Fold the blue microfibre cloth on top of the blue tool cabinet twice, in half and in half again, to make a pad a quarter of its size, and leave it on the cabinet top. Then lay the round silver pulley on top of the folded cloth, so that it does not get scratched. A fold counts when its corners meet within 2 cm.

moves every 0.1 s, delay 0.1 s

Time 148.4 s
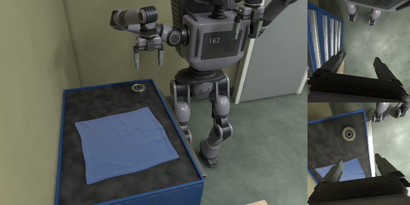C535 R494623491501600499597499525094e458591549 L602598514500600499597501525094e659561555

hold
R495505497499504500500
R486513494496511499500
R480519491495516498500e490524507
R480520490495517497500e493515510
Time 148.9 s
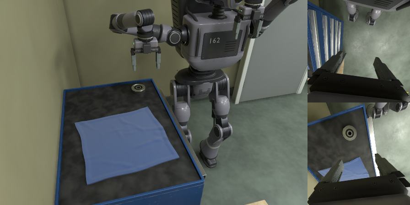C535 R490627489502600496599499515094e456596550 L602598514500600499597501525094e659561555

R481519491495517498500e495505514
R481519491496516498492e497498516
R479519491496517497500e498497515
R479520491496517497490e498498513
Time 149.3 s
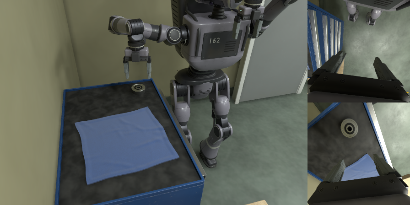C535 R481636485504599488599495489086e454599555 L602598514500600499597501525094e659561555

R479519491497517497500
R479519490498517497489
R479519488498517497500
R479517485499517497489
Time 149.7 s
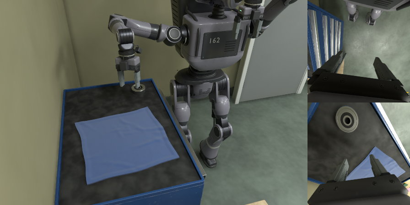C535 R471644480505598483592489463065e453599559 L602598514500600499597501525094e659561555

R479514483500517497500
R479512481500517497490
R482509480501516498500
R485505480502514499500
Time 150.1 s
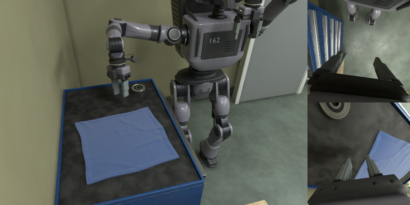C535 R462650472505598482579485441044e453603555 L602598514500600499597501525094e659561555

R485503481502513499491
R484503482503513499500e513564460
R486502482504513500500
R490499480505513501500
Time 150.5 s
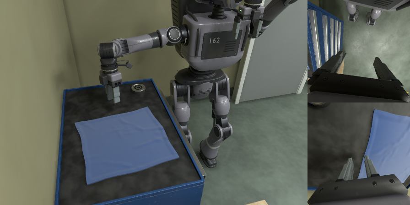C535 R455652465505599485565486425035e456624541 L602598514500600499597501525094e659561555

R488499478506514501500
R487501476507515501500e526491460
R486504476507515502500
R488504481506513503500
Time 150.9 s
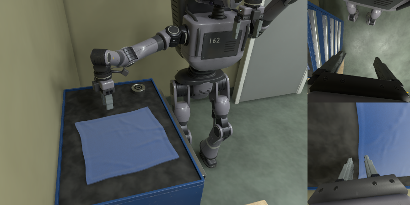C535 R450653455503600495547495412035e466628523 L602598514500600499597501525094e659561555

R494502490504507503500
hold
R498499499499500501500
hold
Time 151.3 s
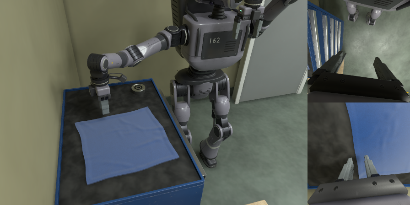C535 R448655451500600501538500408035e474623514 L602598514500600499597501525094e659561555

R500502500
R499512501500502500500
R498520502500503500500
R499521502
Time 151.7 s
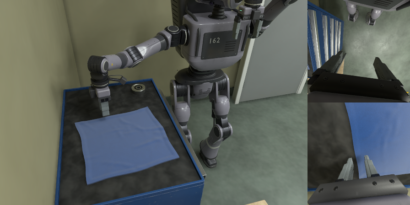C535 R448658452500600500536500407035e473624515 L602598514500600499597501525094e659561555

R500517501500501500500
R500513501
R499511501
R499506501
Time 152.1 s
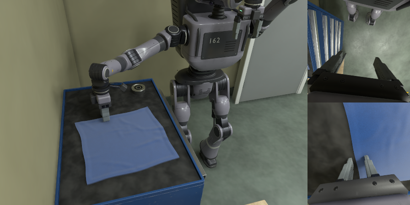C535 R447665452500600500535500406035e472628518 L602598514500600499597501525094e659561555

hold
hold
R500504500
R500505500
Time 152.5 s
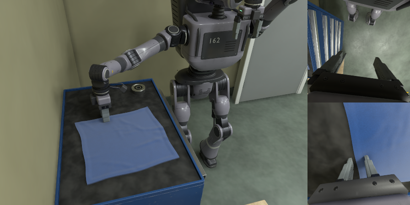C535 R447666452500600500535500406035e471629518 L602598514500600499597501525094e659561555

R500505500
hold
hold
R500505499501500500497
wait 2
R500505499
